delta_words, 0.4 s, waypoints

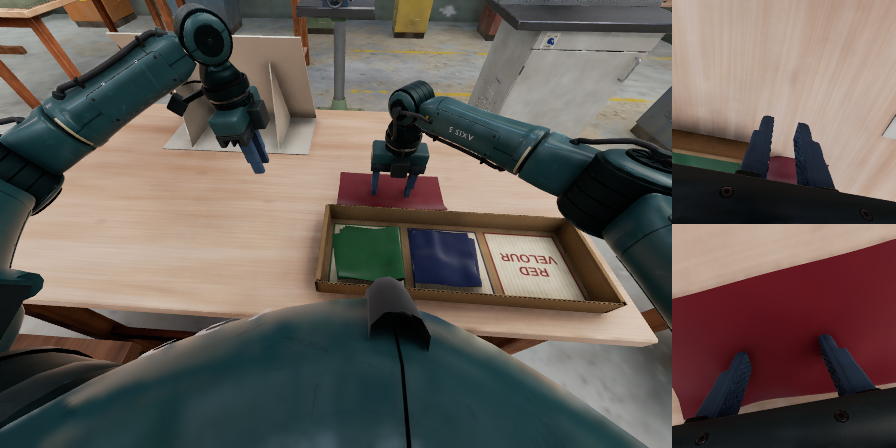R 130 427 435, 0 100 0, 100 0 -9, 67. L -149 318 403, 13 99 -1, 9 0 100, 21. Base. Head 10 52. Camera 441, 0 79 62, 100 0 0

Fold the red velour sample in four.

R down 4 L right 0 B500500500 E499500
